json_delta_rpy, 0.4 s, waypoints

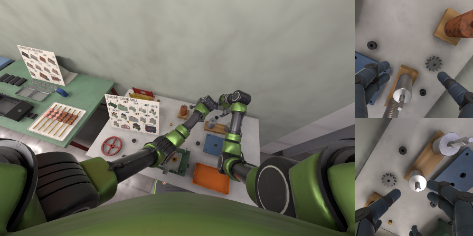R 575 -304 225, 0 0 -100, -88 -47 -1, 44, tips 0 -31 146, 12 29 147, -12 30 147. L 570 -164 190, 0 0 -100, 100 8 0, 81, tips 0 50 146, 12 -49 147, -12 -49 147. Base. Head 0 60. Camera 101 -1 954, 50 0 -87, 0 -100 0

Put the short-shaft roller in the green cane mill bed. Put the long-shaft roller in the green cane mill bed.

{"right": {"position": {"x": -0.2, "y": -0.4, "z": 0.0}, "rotation": {"roll": -0.2, "pitch": -0.1, "yaw": 0.6}, "index": {"index_x": 0.0, "index_y": -0.4, "index_z": -0.1}, "middle": {"middle_x": 0.0, "middle_y": 0.6, "middle_z": -0.1}}, "left": {"position": {"x": -0.2, "y": -0.4, "z": 0.0}, "rotation": {"roll": 0.0, "pitch": 0.0, "yaw": 0.2}, "thumb": {"thumb_x": 0.0, "thumb_y": 0.3, "thumb_z": 0.0}, "index": {"index_x": 0.0, "index_y": -0.3, "index_z": 0.7}, "middle": {"middle_x": 0.0, "middle_y": -0.5, "middle_z": 0.3}}, "base": {"forward": 38.2, "left": 31.2, "turn_left": -11.5}, "head": {"pan": 0.1, "tilt": 0.0}}
